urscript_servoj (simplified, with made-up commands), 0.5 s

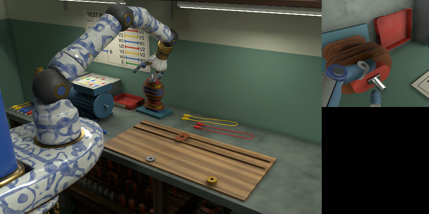R joints 5 54 6 65 31 61 -66, 672 107 177, 8 52 -85, 65 62 44, 84, tips 0 -8 146, 71 41 147, -51 30 148. Torso joints 587. Base. Camera -529 -857 693, 73 55 -39, 59 -81 -3
servoj([0.0931, 0.9419, 0.0990, 1.1387, 0.5440, 1.0660, -1.1479])
rq_move(105)
set_thumb([0.000, -0.008, 0.146])
set_index([0.071, 0.041, 0.147])
set_middle([-0.051, 0.030, 0.148])
set_torso([0.587])
set_base([0.000, 0.000, 0.0000])

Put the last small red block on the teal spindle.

servoj([0.0926, 0.9455, 0.0984, 1.1350, 0.5430, 1.0670, -1.1471])
rq_move(108)
set_thumb([0.000, -0.011, 0.150])
set_middle([-0.046, 0.027, 0.148])
